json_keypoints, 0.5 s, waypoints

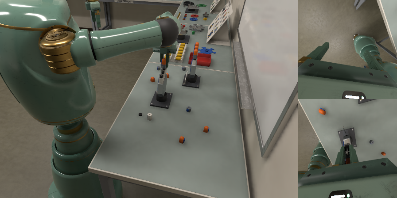R 511 -30 201, 1 -2 -100, 78 -63 2, 14. L 293 438 304, 0 0 -100, 0 -100 0, 110. Base. Camera 46 -850 711, 33 72 -61, 91 -42 0
{"right": {"points": [509.1, -27.9, 320.6, 497.7, -19.6, 200.2, 523.9, -40.9, 201.0]}, "left": {"points": [293.2, 437.6, 424.0, 292.7, 372.5, 304.0, 292.9, 502.5, 303.9]}, "base": [0.0, 0.0, 0.000]}

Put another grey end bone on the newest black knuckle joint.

{"right": {"points": [510.9, -28.7, 312.2, 489.3, -12.4, 192.0, 532.7, -47.5, 192.4]}, "left": {"points": [292.5, 436.9, 424.6, 292.4, 371.9, 304.6, 292.5, 501.9, 304.6]}}
